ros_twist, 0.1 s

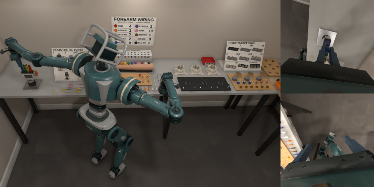R 290 -344 1022, 0 0 -100, -71 -70 0, 110. L -141 782 1027, 0 0 -100, 75 66 0, 15. Base. Camera -707 -774 2120, 60 38 -71, 59 -81 6

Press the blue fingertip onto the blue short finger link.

right_twist: {linear: {x: 0.000, y: 0.000, z: 0.000}, angular: {x: 0.00, y: 0.00, z: 0.00}}
right_gripper: {position: 0.110}
left_twist: {linear: {x: -0.009, y: 0.000, z: -0.020}, angular: {x: 0.00, y: 0.00, z: 0.00}}
left_gripper: {position: 0.000}
cmd_vel: {linear: {x: 0.000, y: 0.000}, angular: {z: 0.00}}
